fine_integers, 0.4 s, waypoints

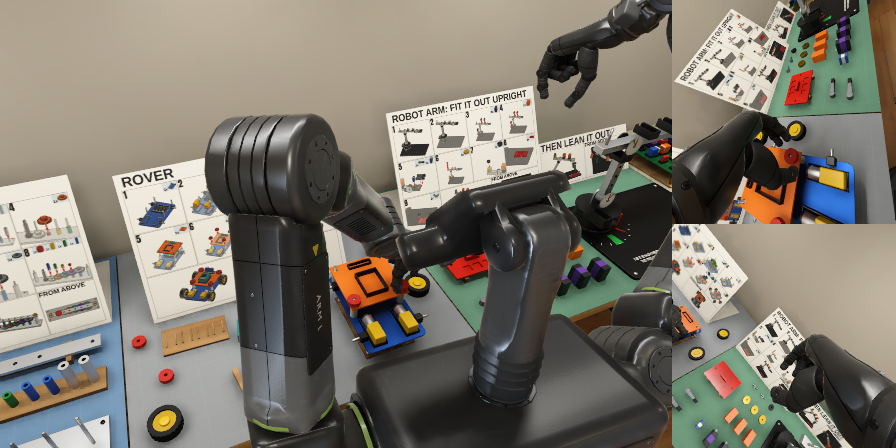R 460 -351 409, 0 0 -100, 91 42 0, 17, tips 15 24 124, 15 69 126, 7 44 74, -10 40 66, -21 40 59. L 386 -59 115, 0 0 -100, -67 75 0, 39, tips 15 -20 125, 24 -73 125, 6 -74 125, -10 -40 66, -21 -39 59. Base. Camera -156 249 758, 73 -23 -64, -30 -95 0
45970,-35116,40935,-16896,-26458,-49,1728,1536,2423,12409,1545,6940,12569,652,4363,7380,-981,4001,6583,-2089,3957,5936,38627,-5851,11545,-11174,29326,63,3881,1474,-1957,12455,2402,-7309,12483,587,-7367,12490,-964,-4000,6594,-2145,-3918,5912,0,0,0

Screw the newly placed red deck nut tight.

46050,-35067,40916,-16894,-26459,-28,1795,1579,2379,12465,1532,6842,12536,645,4373,7385,-988,4012,6582,-2104,3923,5995,38755,-5842,11124,-16974,26432,-19,3859,1486,-1918,12373,2401,-7312,12481,583,-7293,12491,-964,-4008,6547,-2116,-4004,5829,8,6,-2
